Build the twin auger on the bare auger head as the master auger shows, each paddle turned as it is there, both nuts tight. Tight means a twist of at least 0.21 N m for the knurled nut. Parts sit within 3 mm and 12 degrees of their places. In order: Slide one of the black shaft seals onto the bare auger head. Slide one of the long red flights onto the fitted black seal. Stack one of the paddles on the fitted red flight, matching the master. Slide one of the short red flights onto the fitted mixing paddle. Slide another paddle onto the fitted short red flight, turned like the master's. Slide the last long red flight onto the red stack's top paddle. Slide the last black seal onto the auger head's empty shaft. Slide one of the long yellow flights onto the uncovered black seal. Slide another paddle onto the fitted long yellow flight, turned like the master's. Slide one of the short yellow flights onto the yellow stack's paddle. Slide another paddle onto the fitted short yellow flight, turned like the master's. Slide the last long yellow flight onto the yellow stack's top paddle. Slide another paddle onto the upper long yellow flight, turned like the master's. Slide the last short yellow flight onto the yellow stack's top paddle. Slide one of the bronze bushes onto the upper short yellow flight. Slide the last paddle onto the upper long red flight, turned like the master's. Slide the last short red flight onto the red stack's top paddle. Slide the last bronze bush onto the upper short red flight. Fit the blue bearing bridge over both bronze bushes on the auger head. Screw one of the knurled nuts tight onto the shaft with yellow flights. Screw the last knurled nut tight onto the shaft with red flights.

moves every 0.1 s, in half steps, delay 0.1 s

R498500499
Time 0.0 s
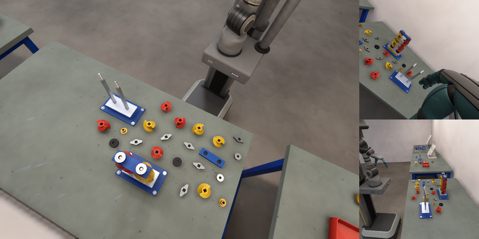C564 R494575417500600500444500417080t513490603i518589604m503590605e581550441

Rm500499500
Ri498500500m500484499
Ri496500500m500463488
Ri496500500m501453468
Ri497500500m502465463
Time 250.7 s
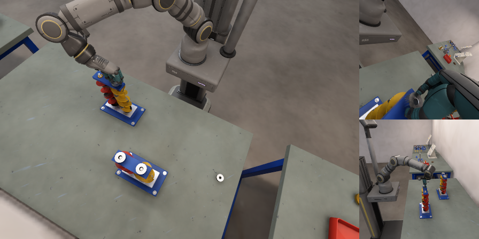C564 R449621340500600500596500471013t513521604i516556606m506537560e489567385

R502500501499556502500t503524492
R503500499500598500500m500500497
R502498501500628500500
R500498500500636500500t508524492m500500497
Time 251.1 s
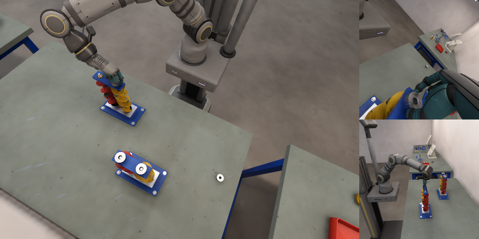C564 R449621340500600500584500446012t509521604i520554605m506537557e493563388

R500498500500638500500t511524492
R500498500500638500500
R500498500500638500500t512525492m500501498
R501500503500634500500
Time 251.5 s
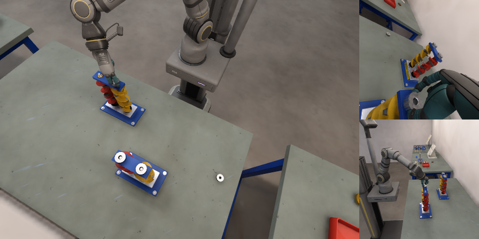C564 R449621340500600501517501402012t508521604i521554605m506537554e508552398

R501500503500618500500t513525491i496476489
R502500501499600502500
R502498501499584502500
R503498499499556502500t509525491i500476490
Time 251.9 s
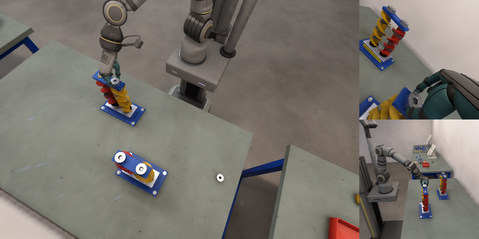C564 R448621341501600501446501416013t514521605i517556606m506538553e520548407

hold
R503498497500508500500t503524491
Ri504477492
hold
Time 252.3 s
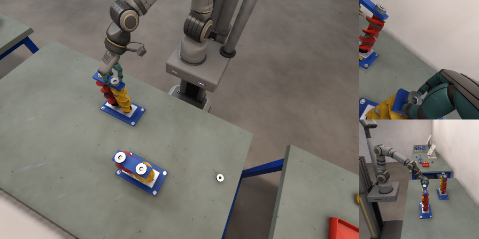C564 R448621341500600500427500432012t520522604i512556605m506538553e522548408

R503498497500504500500t499523492i504477491
R504500495500528500500i503475490
R504500495500554500500
R503500497500576500500
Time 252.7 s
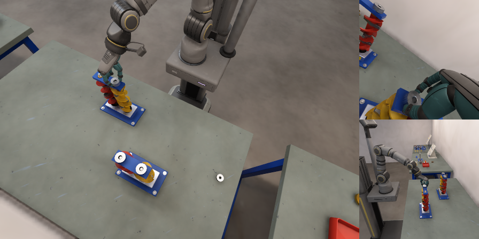C564 R448621341501600500424500435013t518522604i515557606m506538553e522548408

R501498498500594500500t501523492i505476491
R501498498500612500500
R501498496501596503500t500523492i501475490
R501498492501558504500t505524492i492474488
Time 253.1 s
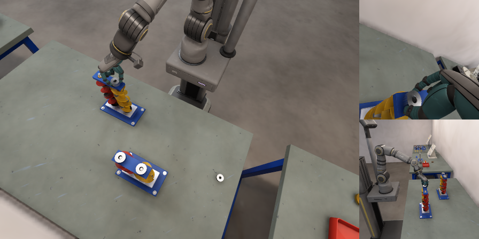C564 R448621342502600500401501483012t514522604i525555606m506538553e521548405

Rt511523491i491474487
Rt513524491i494474488
Ri500475490
R501498498500502500500t505525491i502477491
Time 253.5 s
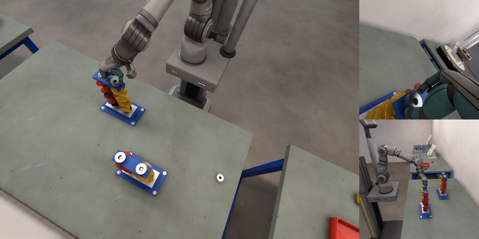C564 R448621341500600500400500508013t518521605i514556606m506538553e519549401

R499498496500522500500
R499498497500552500500t500524492
R501498498500578500500
R501498498500588500500
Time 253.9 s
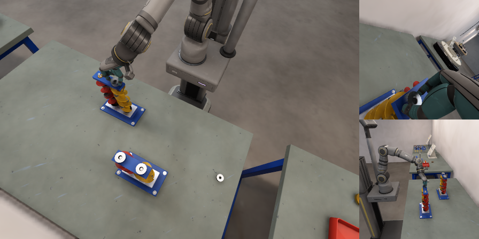C564 R449621341500600500402500520013t520521604i512556605m506538553e518549399

R499498497500570500500t499523492
R499498497500540500500
hold
Rt498523492
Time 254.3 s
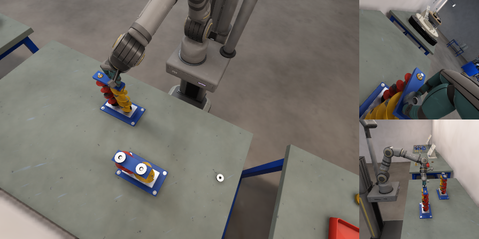C564 R449621341500600500420500560013t519521604i512556606m506538553e514553390

hold
Rt499521493i504478492
Rt500510497i502490497
Rt501500500i499500500
Rt501499500i500501500
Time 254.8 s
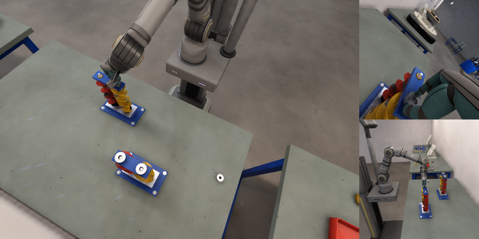C564 R449621341500600500420500560014t518521604i513557606m506538553e514553390

R498498499500498500500t500498500i500501500
R500498500500470500500t500498500i500501500
R500500500500430500500t500497500i500503500
R502500501500396500500t497493500i500508499m500499504
R500500500500382500500t496495500m500498506
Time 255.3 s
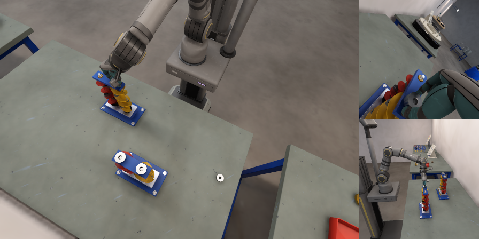C564 R449621341500600500411500546018t518518605i512560606m506538553e516551393

R500498500500382500500t496497500i501504500m500499506
R500500500498386499500t497499500m500500505
R500500500498394499500m500500504
R498498499498404499500
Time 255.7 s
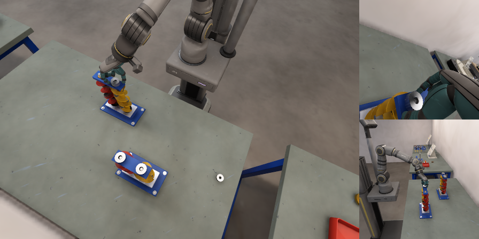C564 R449621341500600501403501477025t514513605i513566605m506536559e522548406

R496498501500412500500t499500500
R496498501500414500500
R496500501498412499500
R496498499498406499500
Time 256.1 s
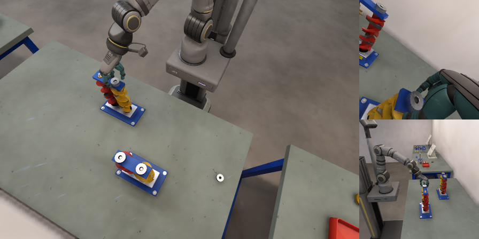C564 R449621341500600501430501428025t513513605i513566606m506536562e522548408

R497498497498396499500
R498498495498386499500
R499500496498380499500
R499500497498382499500
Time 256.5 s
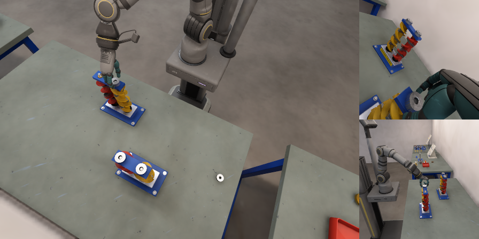C564 R449621341500600501484501401025t513513605i513566606m506536562e515549403

R500500500499414497500
R499502502501454498500
R499502502
hold
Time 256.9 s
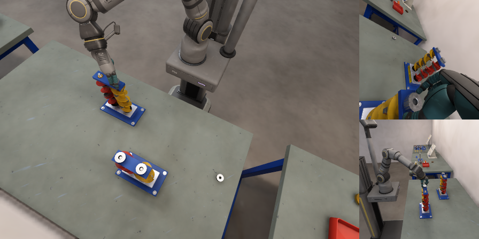C564 R449621340500600500539500408025t513513605i513566606m506536562e504554395

hold
Rt500503500i500497500
Rt500505500i500494500
Rt500505500
Rt500505500i500494500
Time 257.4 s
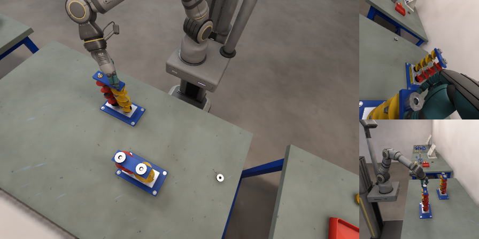C564 R449621341500600500539500408022t513515605i513563606m506536562e504554395

Rt500505500i500494500
Rt500505500i500499500
Rt500504499i500494499
Rt501514496i502483495m500500498
Rt502523492i504474490m500500497
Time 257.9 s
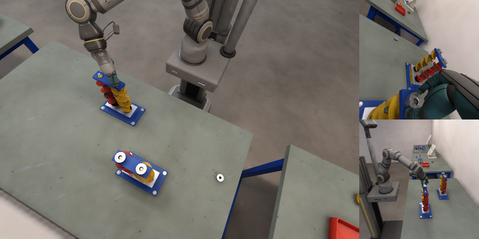C564 R449621341500600500539500408015t513520605i513559606m506536562e504554395

Rt502527490i504471488
R498498499500504500500t502525491i503474489m500500497
R501498498500538500500t502516495i499482494
R497498497500576500500t502513497i501485496m500500497
